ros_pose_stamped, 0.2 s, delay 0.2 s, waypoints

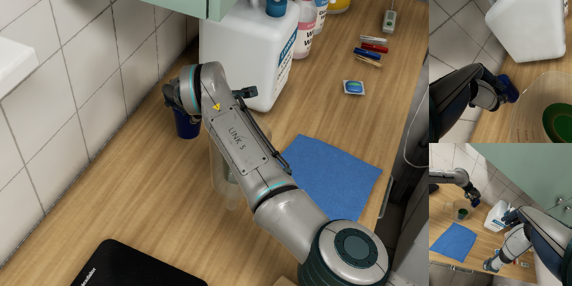R 480 -137 431, 0 0 -100, 99 12 0, 93, tips 15 -10 122, 21 103 119, 4 105 123, -13 105 119, -28 101 98. L 780 73 116, 7 -5 -100, -88 46 -9, 1, tips 15 -40 122, 23 -55 121, 6 -56 123, -8 -29 70, -16 -30 60. Camera 285 568 812, 44 -50 -74, -73 -68 3
right_pose: {position: {x: 0.4800, y: -0.1375, z: 0.4310}, orientation: {x: -0.664, y: -0.748, z: 0.000, w: 0.000}}
right_gripper: {position: 0.0931}
right_thumb: {thumb_x: 0.0148, thumb_y: -0.0097, thumb_z: 0.1220}
right_index: {index_x: 0.0213, index_y: 0.1034, index_z: 0.1191}
right_middle: {middle_x: 0.0039, middle_y: 0.1049, middle_z: 0.1229}
right_ring: {ring_x: -0.0126, ring_y: 0.1054, ring_z: 0.1195}
right_little: {little_x: -0.0284, little_y: 0.1015, little_z: 0.0984}
left_pose: {position: {x: 0.7801, y: 0.0726, z: 0.1156}, orientation: {x: -0.516, y: 0.855, z: -0.042, w: 0.018}}
left_gripper: {position: 0.0008}
left_thumb: {thumb_x: 0.0150, thumb_y: -0.0397, thumb_z: 0.1217}
left_index: {index_x: 0.0231, index_y: -0.0553, index_z: 0.1213}
left_middle: {middle_x: 0.0060, middle_y: -0.0556, middle_z: 0.1226}
left_ring: {ring_x: -0.0082, ring_y: -0.0289, ring_z: 0.0697}
left_little: {little_x: -0.0164, little_y: -0.0298, little_z: 0.0597}

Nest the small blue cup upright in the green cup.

right_pose: {position: {x: 0.4794, y: -0.1375, z: 0.4312}, orientation: {x: -0.664, y: -0.748, z: 0.000, w: 0.000}}
left_pose: {position: {x: 0.7446, y: 0.0725, z: 0.2022}, orientation: {x: -0.518, y: 0.854, z: -0.038, w: 0.018}}
left_gripper: {position: 0.0000}
left_thumb: {thumb_x: 0.0161, thumb_y: -0.0483, thumb_z: 0.1182}
left_index: {index_x: 0.0229, index_y: -0.0524, index_z: 0.1203}
left_middle: {middle_x: 0.0058, middle_y: -0.0514, middle_z: 0.1207}
left_ring: {ring_x: -0.0081, ring_y: -0.0285, ring_z: 0.0642}
left_little: {little_x: -0.0166, little_y: -0.0312, little_z: 0.0577}
